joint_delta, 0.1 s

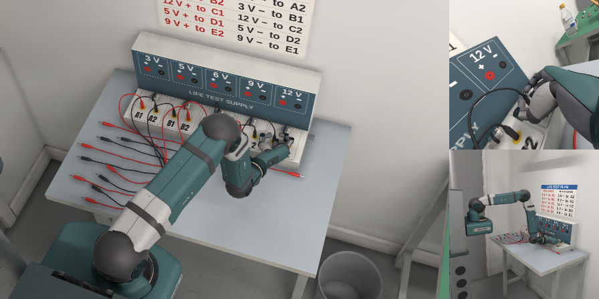R joints 17 72 100 -72 82, 693 -160 78, 91 34 -22, 35 -94 0, 9, tips 17 30 106, 17 64 108, 7 44 74. Torso joints 706. Base. Camera -316 -374 1517, 52 20 -83, 36 -93 0

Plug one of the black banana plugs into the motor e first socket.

R500503498499500495t500503500i501495500m500500500 B500500500
